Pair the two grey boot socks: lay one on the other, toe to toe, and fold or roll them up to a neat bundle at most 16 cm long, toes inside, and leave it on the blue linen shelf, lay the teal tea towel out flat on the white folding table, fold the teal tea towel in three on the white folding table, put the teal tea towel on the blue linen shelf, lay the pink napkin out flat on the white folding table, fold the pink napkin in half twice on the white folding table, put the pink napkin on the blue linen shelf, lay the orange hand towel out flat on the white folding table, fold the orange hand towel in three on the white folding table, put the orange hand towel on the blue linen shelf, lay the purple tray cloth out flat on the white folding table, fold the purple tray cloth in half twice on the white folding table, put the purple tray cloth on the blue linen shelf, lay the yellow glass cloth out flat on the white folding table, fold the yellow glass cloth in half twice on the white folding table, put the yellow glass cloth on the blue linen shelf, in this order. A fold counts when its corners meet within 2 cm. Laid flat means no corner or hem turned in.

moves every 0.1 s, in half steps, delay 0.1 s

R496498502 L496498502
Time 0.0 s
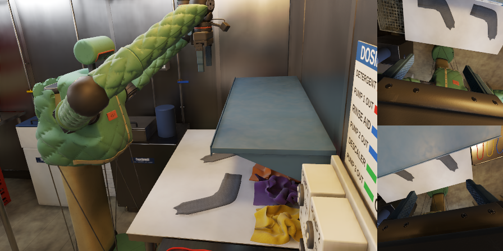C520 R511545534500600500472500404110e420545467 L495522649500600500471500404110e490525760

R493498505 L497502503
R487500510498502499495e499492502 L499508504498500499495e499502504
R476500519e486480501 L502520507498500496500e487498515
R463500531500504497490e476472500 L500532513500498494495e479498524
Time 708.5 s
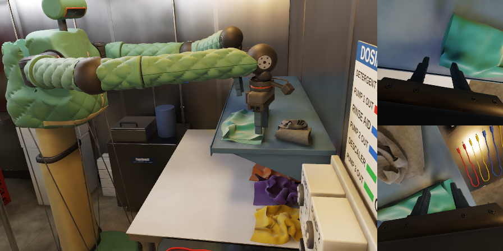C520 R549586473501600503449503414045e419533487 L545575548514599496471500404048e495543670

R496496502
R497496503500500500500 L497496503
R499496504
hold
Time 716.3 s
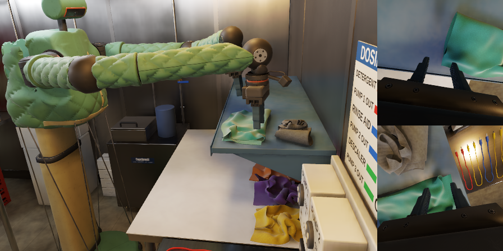C520 R547582474503600499459500409045e416531484 L545575548514599496472500404048e495543670

hold
hold
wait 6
R496496502498500499497 L503496500500500497503
R494496498498500499491 L508496497498500496490
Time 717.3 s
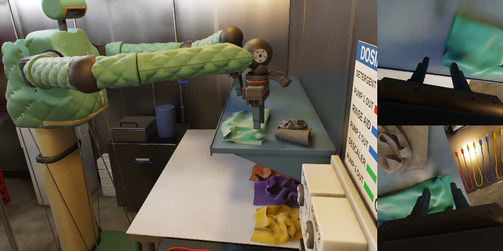C520 R547582474503600499459500409045e416531484 L545575548514599496471500404048e495543669

R492496491497498497500 L519498493497500492500
R490496487494498498492 L530500489496500489479
R489496485493498496500 L536500486495502488500
R489496488494498495493 L537500484495502488491
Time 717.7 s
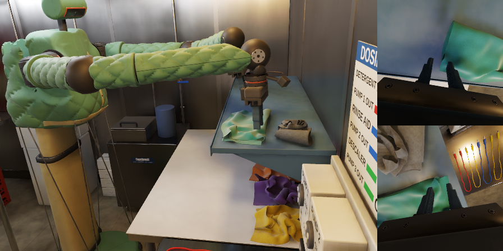C520 R546582471504600496459498409028e414531483 L550575546519598495472501404030e494542668

R489498488495498496500 L539502486496500486500
R490498487494498498491 L539504486495500485492
R492498491493498496500 L539506488495500485500
R494500492491498498495 L538510490496500486494
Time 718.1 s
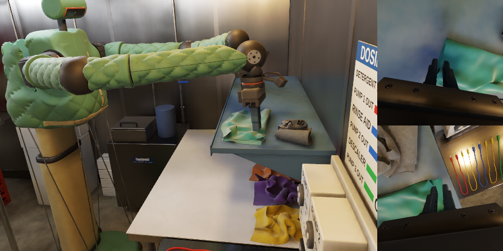C520 R544583468507599492461495408012e411531480 L558576542529595492471500404013e493542664

R494504492493498499500 L534514487495500488500
R494510492493498499495 L534520487495500488495
R494516495 L528524489496500489500
R494518498496500499500 L516524493497500492500
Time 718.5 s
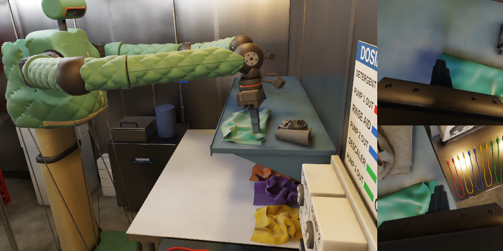C520 R544584465508599487462491408000e409531478 L567581539537592489471500404000e492544661

R496518499 L507526498
R497518503 L499528504
R498516506 L496524505
R499512504 L496518505e489510467
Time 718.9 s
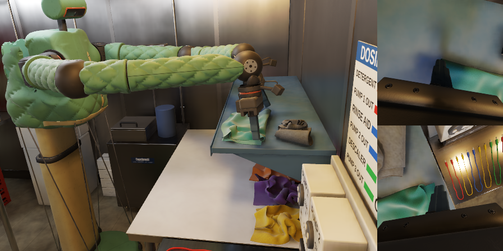C520 R543590464509598485462489408000e409533478 L570587537541591488471500404000e492548660

R497504503 L497506503
R497498503
hold
hold
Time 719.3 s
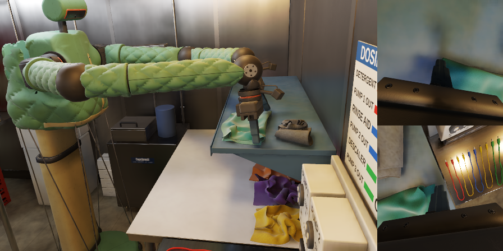C520 R543592464509598485462489408000e408535478 L570590537541590487471500404000e492548661

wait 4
R497494503
hold
hold
hold
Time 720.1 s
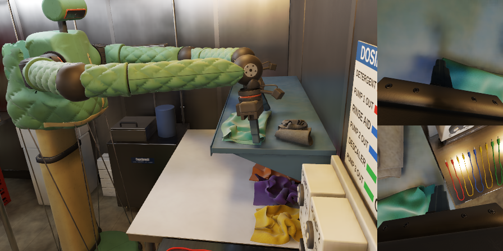C520 R543592464509598485462489408000e409535478 L570590537541591487471500404000e492548661

hold
L497498503
L497500503
R497496503
L499498504
L499498504
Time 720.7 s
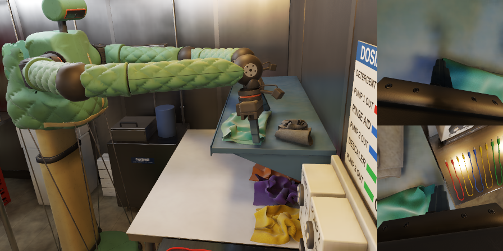C520 R543592464509598485462489408000e409535478 L570590537541591487471500404000e492548661

L497500503
L499500502
hold
hold
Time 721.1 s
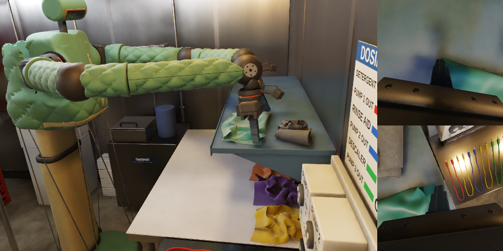C520 R543592464509598485462489408000e409535478 L570591537541591487471500404000e492549660

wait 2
R497498503
L499498504
R497500503
R499500504
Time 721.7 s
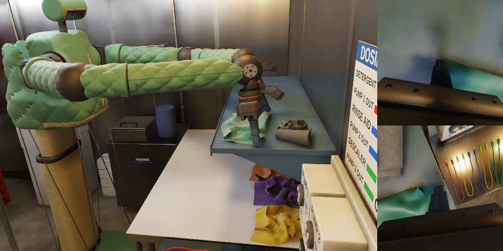C520 R543592464509598485462489408000e409535478 L570591537541591487471500404000e492549660

R497500503
R497498503 L497498503
R497498503
R499500504 L497498503
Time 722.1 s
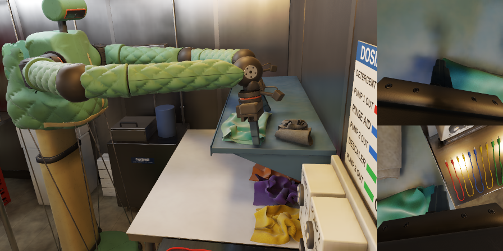C520 R543593464509598485462489408000e409535478 L570592537541591487471500404000e492549660

R500500506
R501500508
R502498510 L499498504
R502498513
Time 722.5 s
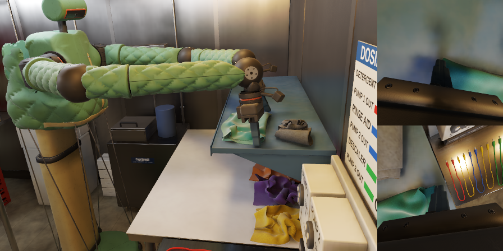C520 R544594465509598485462489408000e409536478 L570592537541591487471500404000e492549660

R504500514
R504500514
R504500514 L499498502
R505500515
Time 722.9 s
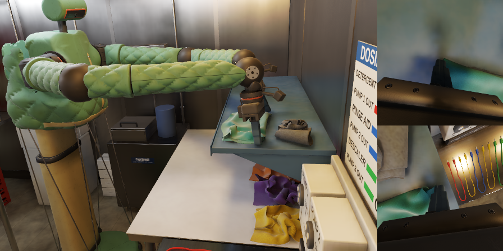C520 R545594467509598485462489408000e410536479 L570592537541591487471500404000e492549660

R505502515
R502502513 L497498503
R501500511
L497498503
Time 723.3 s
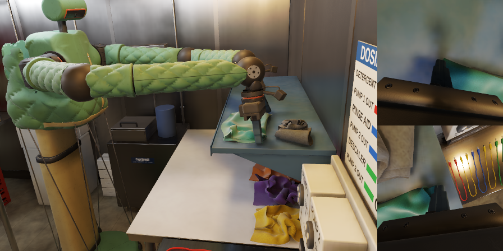C520 R546594469509598485462489408000e412536480 L571592537541591487471500404000e492549660

hold
L499498504
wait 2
L499498502
hold
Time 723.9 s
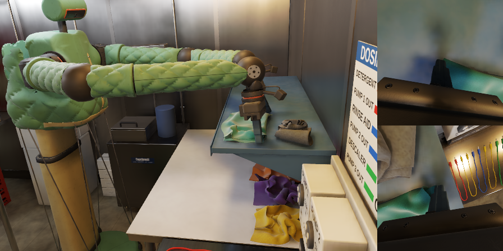C520 R546594469509598485462489408000e412536480 L571593537541591487471500404000e492550660

R499498504 L497494503
R499496504 L497492503
R498490506503500500500 L497486503
R496484505504500498500 L495480503
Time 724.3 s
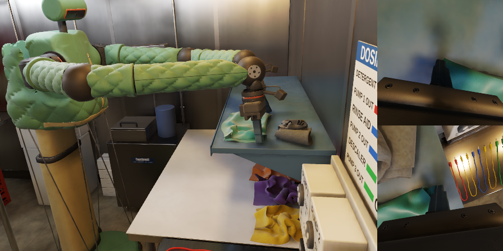C520 R547594469509598485462489408000e412536480 L571592537541591487471500404000e492549659

R495480503 L493474505
R496480502503500497514 L493474505501500498514
R499482504505498497507 L494472508500500500507
R498484506507498498511 L493472515500500503511
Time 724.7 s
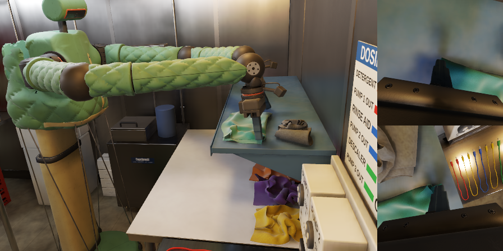C520 R546591469510599488462493408000e411535479 L570588537541590488471500404000e492547660

R498484509510498498500 L491468526502500504500
R499484510512498495515 L487466534502500507514
R499486510512498495500 L482466540501500508500
R497486510512498495508 L475468542502500510507e502488504
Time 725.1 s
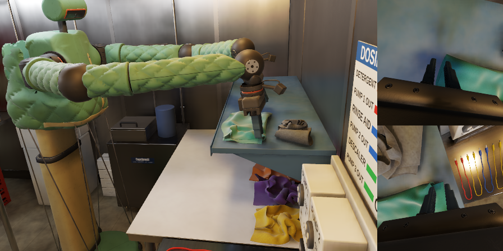C520 R547588470513599496464501407021e410535479 L568581542537592489471500404019e493545664

R497486510514498493500 L476470543503498508500
R498488509512500495503 L480472538503498508504
R499492507511500496500 L486478532502500507500
L491484526
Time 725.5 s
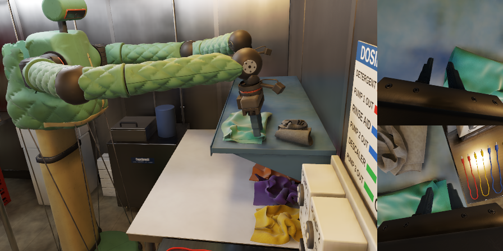C520 R546586471517598505465511407032e408537477 L564576550532594491472500404030e495542672

R499496504504498498500 L494490516500500503500
hold
R497494503500500500500 L496496505
hold
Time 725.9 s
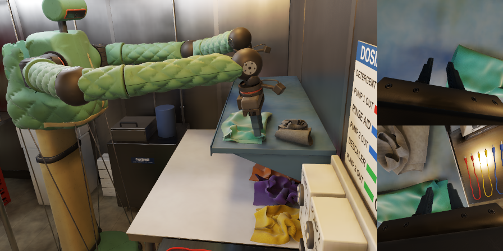C520 R547586472518598509466514407032e408538477 L563575553530595491471500404030e496542674

hold
hold
hold
R499496504
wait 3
L497496503
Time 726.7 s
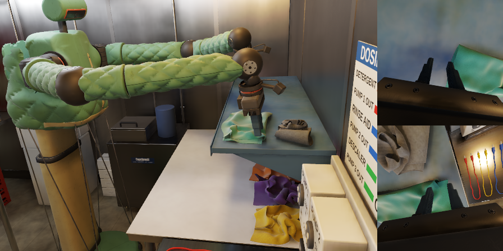C520 R547586472517598508465514407032e408538477 L563575553530595491471500404030e496542675

R496496505
R496500505
R496504505
R498506506500500503500
R500510506500500503503
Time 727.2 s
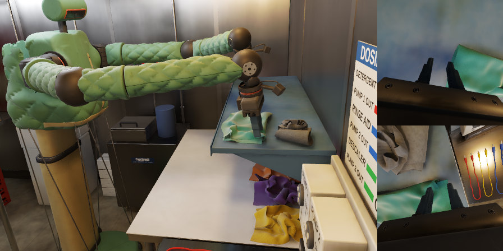C520 R546587472517598508465514407032e408538477 L563575553530595491471500404030e496542675

R500512506500500503500
R498512506
R496506505502500501496
R496502502
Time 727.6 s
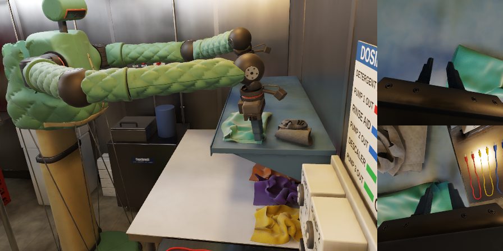C520 R547591472515598509465514407035e409539478 L563575553530595491471500404030e496542675

hold
hold
hold
R499496504
hold
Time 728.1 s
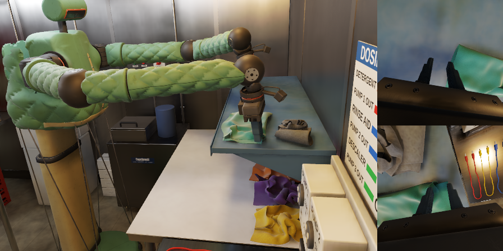C520 R547591472515598509465514407031e409540478 L563575553530595491471500404030e496542675

hold
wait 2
R497500503
R499504504
R499506504
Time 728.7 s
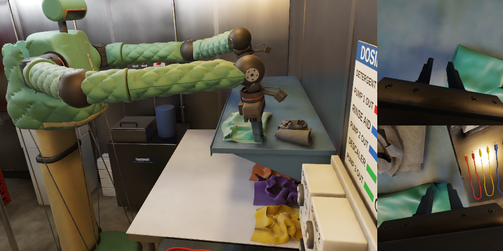C520 R547592472515598509465514407031e409540478 L563575553530595491471500404030e496542675

R499504504
R499504504
R499504504
R499506504
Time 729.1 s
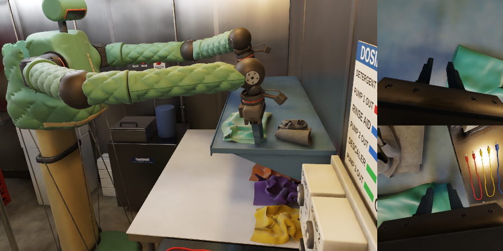C520 R547593472515598509465514407031e410541478 L563575553530595491471500404030e496542675

hold
R499506504
hold
hold
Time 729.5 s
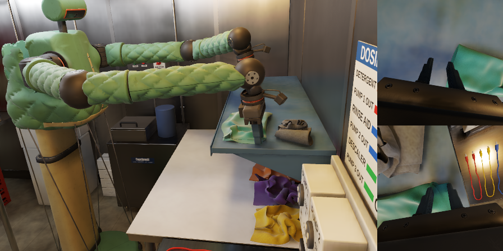C520 R547593472515598509465514407031e410541479 L563575553530595491471500404030e496542674

hold
R499506504500500500500
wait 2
R499506504500500500494
R499504507
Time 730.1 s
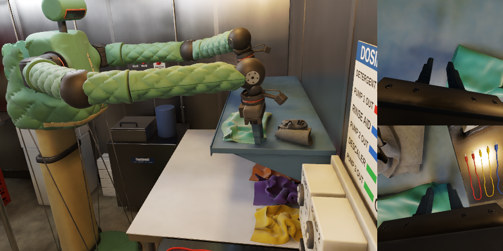C520 R547593472515599508465513407031e410541479 L563575553530595491471500404030e496542674

R501504508501500498490
R501502508504500498500
R499502510504500498497
R499502510505500497500
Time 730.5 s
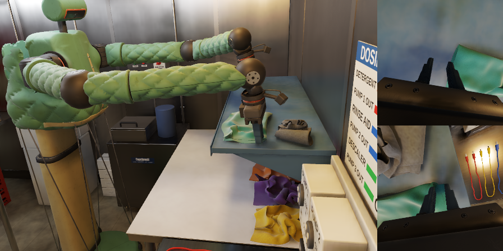C520 R548594473515598509465514407021e410541479 L563575553530595491471500404030e496542674

R499502510505500497496
R498504509507500498500
R499502510508500497496
R499504510508498497500
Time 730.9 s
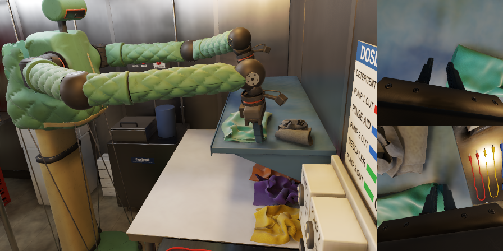C520 R548594474516598513465518408014e410542479 L563575553530595491471500404030e496542674

R499504507511498496497
R499504507512498495500
R498502509512498495497
R499504510510500495500
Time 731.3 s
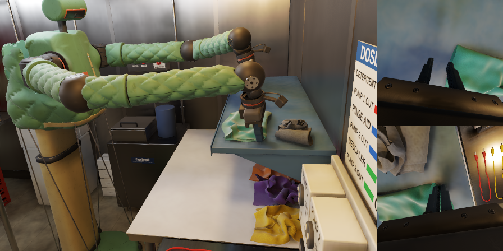C520 R548594475519596520467526409005e409544478 L563575553530595491471500404030e496542674

R501504508505500497500
hold
hold
hold
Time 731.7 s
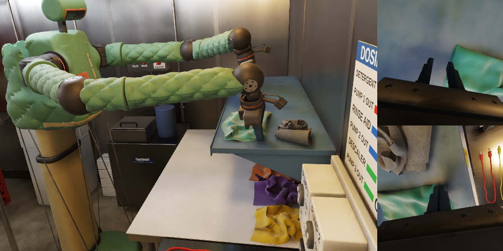C520 R549594475521594525468531410002e408545477 L563575553530595491471500404030e496542674

hold
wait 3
R496498505500500500515
R498500506500500500505
R498504506
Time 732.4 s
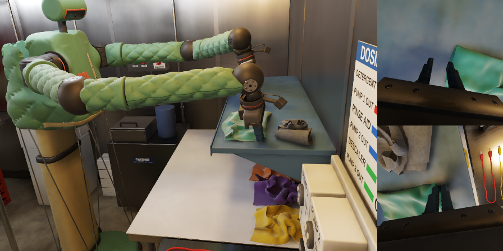C520 R549593475522594525468531410016e408545477 L563575553530595491471500404030e496542674

R498504506499500502492
R498500506502500501508
R498494506
R497492503500500500505
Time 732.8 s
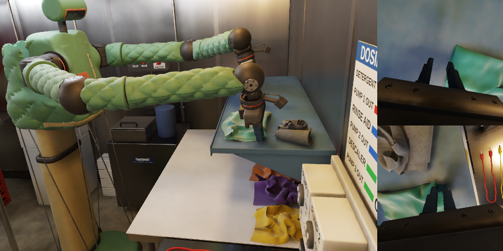C520 R549593476521594526468531411013e409545478 L563575553530595491471500404030e496542674

R499486504
R499482504498500499504
R497478503497500500500
R496478505496500502504
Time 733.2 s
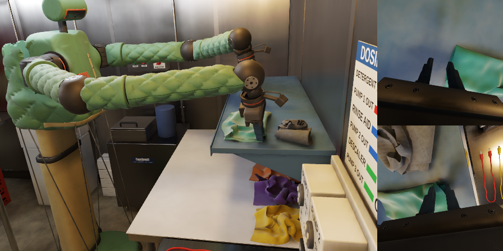C520 R549591475521595525468531410022e408545477 L563575553530595491471500404030e496542674

R498476506492500503500
R499476504489502504504
R497478503489502504500
R496484502490502505504
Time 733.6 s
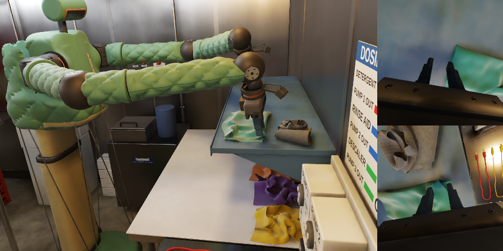C520 R549587476519596519466524409030e409541478 L563575553530595491471500404030e496542675

R493480502489502507500
R490476505487504510505
R486476507485504511500
R481476510486506514504
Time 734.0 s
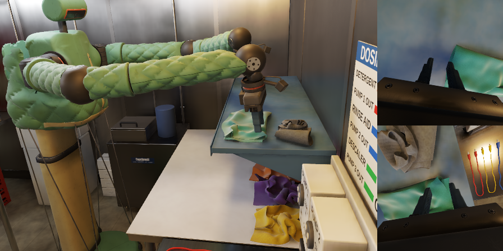C520 R548584476514599510463514408039e411537479 L563575553530595491471500404030e496542674

R479476509487506512500
R481482507490504512500
R483486504491504511500
R489490507494502508500
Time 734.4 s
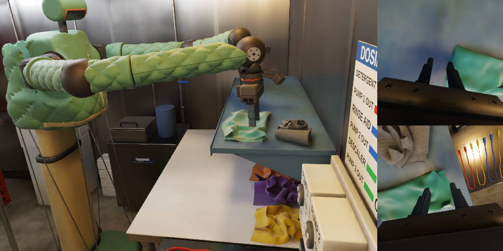C520 R544580476505600501459503409043e412533480 L563575553530595491471500404030e496542675

R493496505
R497496503500500500505
hold
hold
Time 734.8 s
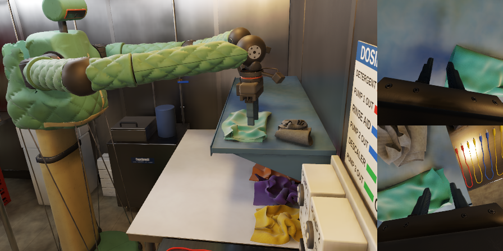C520 R543580477503600499459500409043e412532481 L563575553530595491471500404030e496542674

R496496505500500500497
hold
hold
hold
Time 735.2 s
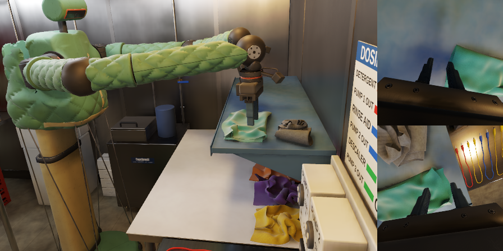C520 R543580477503600499459500409045e412532481 L563575553530595491471500404030e496542675

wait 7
R500500503501500498497
R503502500501498496490
R507508498502494494500
R510512498505492491497
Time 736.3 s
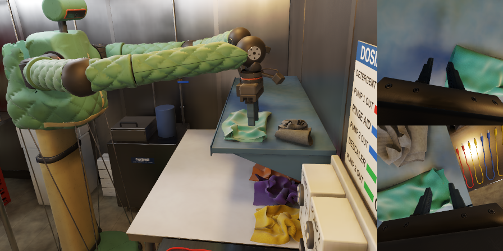C520 R544580476504600500459501409035e412532481 L563575553530595491471500404030e496542674

R513516498506492490500
R514516496505492488500
R511514499504492493500
R507514504502494494500
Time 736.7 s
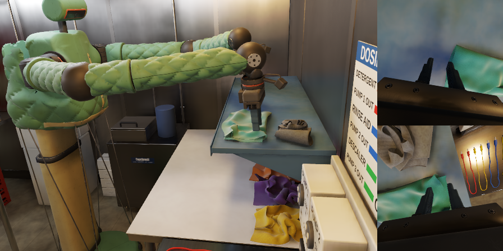C520 R547584475511599504465508407032e411536480 L563575553530595491471500404030e496542674

R506514505
R502514501501500498503
R500514503
R499514502
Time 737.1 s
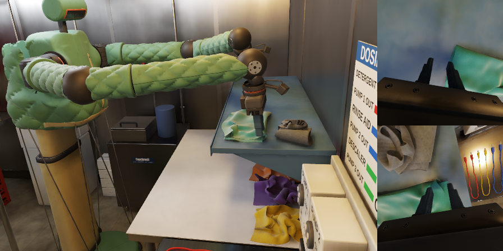C520 R548588475513599506468510406032e412538480 L563575553530595491471500404030e496542675

R499510502500500500495
R499504504
hold
hold
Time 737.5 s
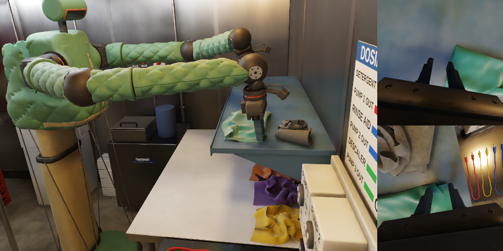C520 R549591474513599507468510406034e412540480 L563575553530595491471500404030e496542675

hold
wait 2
R497498503
R497502503
R499504504
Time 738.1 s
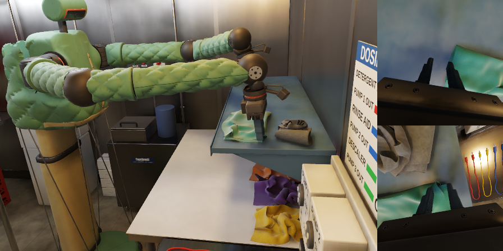C520 R549592475513599506468510406030e412540480 L563575553530595491471500404030e496542674

R499504504
R499506504
R499506504
R499504504
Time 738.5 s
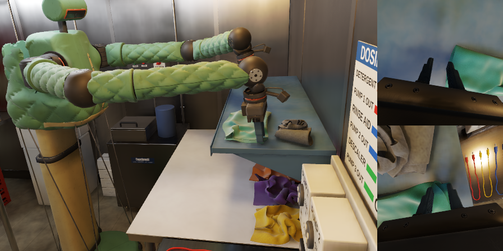C520 R549594475513599506468510406030e412541480 L563575553530595491471500404030e496542674

R499506504
hold
hold
R497506503500500500500
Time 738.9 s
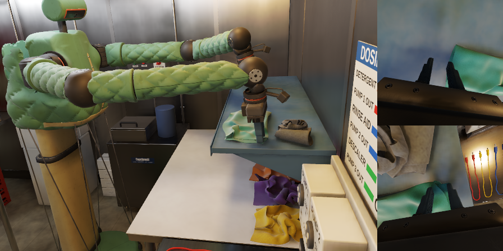C520 R549594475513599506468510406030e413541481 L563575553530595491471500404030e496542674

hold
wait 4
R499506504498500499500
R499506504496500502500
R497506503496500502500
